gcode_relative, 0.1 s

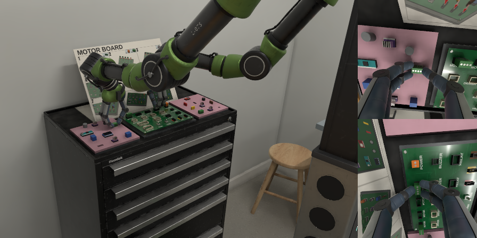R 659 -59 45, -4 0 -100, -99 12 4, 8, tips 0 -12 145, 12 13 146, -12 12 146. L 659 159 34, 0 3 -100, -14 -99 -3, 16, tips 0 17 145, 12 -16 146, -12 -16 147. Base. Camera -286 844 593, 61 -67 -43, -73 -68 3

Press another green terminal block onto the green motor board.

T1 G91 G1 X0.0 Y0.0 Z0.0 A0.0 B0.0 C0.0 S0.0
T2 G91 G1 X0.0 Y0.0 Z0.0 A0.0 B0.0 C0.0 S0.4
